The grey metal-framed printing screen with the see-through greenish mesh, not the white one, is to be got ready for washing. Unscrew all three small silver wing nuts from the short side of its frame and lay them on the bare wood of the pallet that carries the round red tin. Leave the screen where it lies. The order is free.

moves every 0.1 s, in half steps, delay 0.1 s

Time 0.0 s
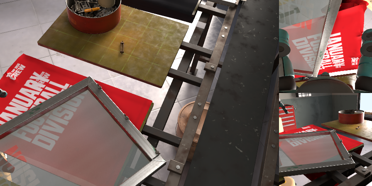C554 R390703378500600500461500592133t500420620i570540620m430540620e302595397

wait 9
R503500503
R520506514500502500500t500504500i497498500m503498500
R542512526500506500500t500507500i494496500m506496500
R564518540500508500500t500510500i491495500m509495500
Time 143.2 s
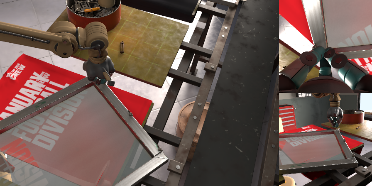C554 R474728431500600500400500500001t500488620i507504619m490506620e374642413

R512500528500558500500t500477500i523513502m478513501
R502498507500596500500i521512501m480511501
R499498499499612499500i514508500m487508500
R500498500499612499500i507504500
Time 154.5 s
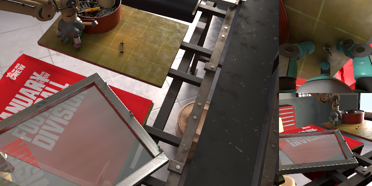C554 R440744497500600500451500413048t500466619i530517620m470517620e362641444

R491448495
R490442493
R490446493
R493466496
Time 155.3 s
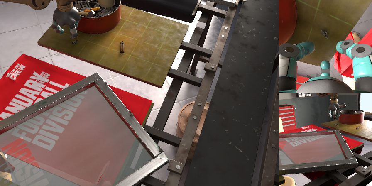C554 R438730496500600500451500413048t500466619i530517620m470517620e357633440

R529496453500506497500
R544496431501510496500
R552494417501512496500
R555494411501512496500
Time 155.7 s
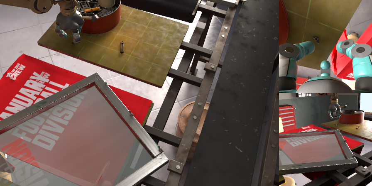C554 R444730485502600501446502416048t500466619i530517620m470517620e360632435

R556494410503512494500
R556494410503512494500
R556494410501514496500
R556494410501514496500
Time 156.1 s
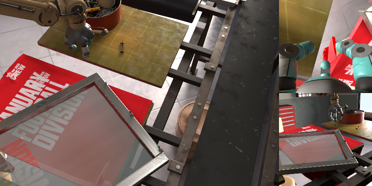C554 R457728466505600502439505421048t500466619i530517620m470517620e364632426

R556494410501512496500
R556496410500512494500
R556496413500512494500
R556494413500510494500
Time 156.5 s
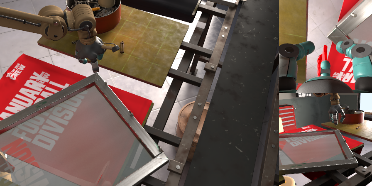C554 R469728447508600502432507427048t500466619i530517620m470517620e369635418

R555494411500510494500
R556494410500510494500
R555494411500510494500
R555496411500510494500
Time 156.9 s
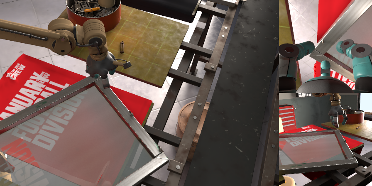C554 R481726428512599502427510432048t500466619i530517620m470517620e374640410

R556494410500510494500
R556494410498510493500
R553494415498510493500
R541496434
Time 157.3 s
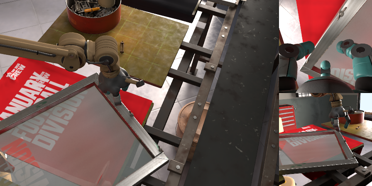C554 R493725409516599501423513438048t500466619i530517620m470517620e380650402

R527498457500504497500
R512498479
R503498494
R500498500
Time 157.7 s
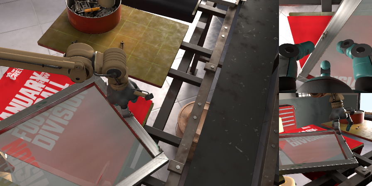C554 R498725401517599501421514440048t500466619i530517620m470517620e382655400

hold
Rt500501500i499499500m501499500
R507504498499500499500t500502499i497498498m504498498
R516510498499502499500t500501500i499499500m501499500
